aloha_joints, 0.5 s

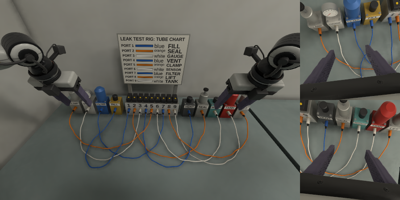R joints 117 59 -111 105 -93 73 -132, 539 -312 192, 37 -2 -93, -5 -100 0, 80. L joints 108 56 -102 99 -94 74 -138, 564 295 189, 37 -2 -93, -5 -100 0, 80. Torso joints 390. Base. Head 0 38. Camera 156 0 521, 79 0 -62, 0 -100 0
[1.887, 0.972, -1.787, 1.727, -1.641, 1.297, -2.417, 0.63, 2.034, 1.032, -1.944, 1.832, -1.626, 1.280, -2.298, 0.63, 0.390, 0.000, 0.000, 0.000, -0.001, 0.665]

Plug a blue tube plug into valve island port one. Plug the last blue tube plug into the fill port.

done
